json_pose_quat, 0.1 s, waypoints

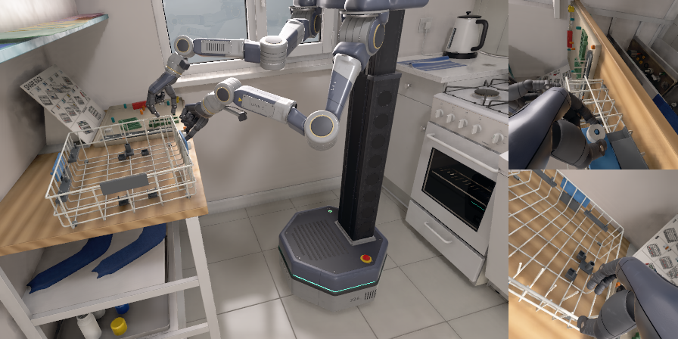R 674 -71 965, 0 0 -100, 99 13 0, 40, tips 15 19 125, 23 74 125, 6 74 125, -10 40 66, -21 39 59. L 612 51 913, 69 9 -72, -13 99 0, 12, tips 16 -28 124, 16 -66 125, 7 -45 63, -10 -43 56, -22 -42 51. Base. Camera 596 1063 1328, -18 -85 -50, -97 24 -6
{"right": {"position": [0.674, -0.071, 0.965], "rotation": [0.001, 0.660, 0.751, 0.000], "gripper": 0.040, "thumb": [0.015, 0.019, 0.125], "index": [0.023, 0.074, 0.125], "middle": [0.006, 0.074, 0.125], "ring": [-0.010, 0.040, 0.066], "little": [-0.021, 0.039, 0.059]}, "left": {"position": [0.612, 0.051, 0.913], "rotation": [0.375, -0.059, 0.925, 0.023], "gripper": 0.012, "thumb": [0.016, -0.028, 0.124], "index": [0.016, -0.066, 0.125], "middle": [0.007, -0.045, 0.063], "ring": [-0.010, -0.043, 0.056], "little": [-0.022, -0.042, 0.051]}, "base": [0.000, 0.000, 0.000]}

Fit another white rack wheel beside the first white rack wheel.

{"right": {"rotation": [0.000, 0.663, 0.748, -0.002], "thumb": [0.015, 0.018, 0.125], "ring": [-0.010, 0.041, 0.066]}, "left": {"position": [0.614, 0.052, 0.912], "rotation": [0.372, -0.066, 0.925, 0.026], "gripper": 0.000, "thumb": [0.017, -0.038, 0.122], "index": [0.016, -0.057, 0.123], "middle": [0.006, -0.044, 0.064]}}
